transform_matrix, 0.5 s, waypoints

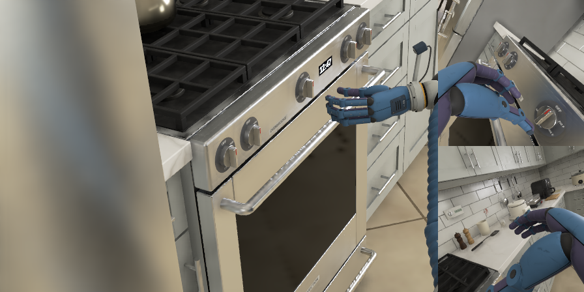R 589 -345 1215, 93 7 -37, 16 -96 23, 116, tips 15 -27 139, 23 111 142, 6 111 142, -11 111 137. L 783 -112 861, 99 -2 -13, -2 -100 0, 43, tips 15 -13 145, 23 -70 142, 6 -70 142, -10 -71 137. Camera 169 1143 1584, 52 -68 -51, -83 -56 -10
right matrix: 0.337 0.164 0.927 0.589 0.271 -0.960 0.071 -0.345 0.902 0.227 -0.368 1.215; gripper: 0.116; thumb: 0.015 -0.027 0.139; index: 0.023 0.111 0.142; middle: 0.006 0.111 0.142; ring: -0.011 0.111 0.137
left matrix: 0.131 -0.018 0.991 0.783 -0.006 -1.000 -0.018 -0.112 0.991 -0.004 -0.131 0.861; gripper: 0.043; thumb: 0.015 -0.013 0.145; index: 0.023 -0.070 0.142; middle: 0.006 -0.070 0.142; ring: -0.010 -0.071 0.137

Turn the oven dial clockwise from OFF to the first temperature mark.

right matrix: 0.336 0.165 0.927 0.589 0.272 -0.960 0.072 -0.344 0.902 0.228 -0.367 1.215
left matrix: 0.139 0.001 0.990 0.785 0.001 -1.000 0.001 -0.122 0.990 0.001 -0.139 0.857; thumb: 0.015 -0.012 0.145; middle: 0.006 -0.070 0.143
